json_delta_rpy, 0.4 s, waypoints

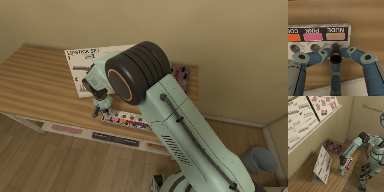R 411 398 64, 0 0 -100, 72 70 0, 16, tips 0 -17 146, 14 8 147, -13 7 146. Base. Head -3 56. Camera 41 206 746, 56 -3 -83, -5 -100 0

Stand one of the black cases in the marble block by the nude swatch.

{"arm": {"position": {"x": 0.8, "y": 0.9, "z": -9.2}, "rotation": {"roll": -0.1, "pitch": 0.3, "yaw": 0.0}, "grip": 0.01, "thumb": {"thumb_x": 1.0, "thumb_y": 9.8, "thumb_z": -4.5}, "index": {"index_x": -12.1, "index_y": -10.0, "index_z": -7.2}, "middle": {"middle_x": 8.1, "middle_y": -4.8, "middle_z": -3.7}}, "base": {"forward": 0.0, "left": -0.1, "turn_left": 0.0}, "head": {"pan": -0.5, "tilt": 0.3}}
